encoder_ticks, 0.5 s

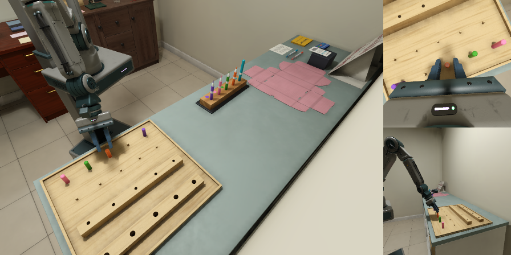R joints 48 32 11 126 28 -11 -30, 468 -317 74, 42 -32 -85, -61 -79 0, 29. Torso joints 517. Camera 942 -566 657, -30 61 -73, 89 46 2
2589,2409,2176,3485,2361,1926,1703,29,517

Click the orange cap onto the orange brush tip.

2618,2444,2214,3487,2377,1885,1675,29,517
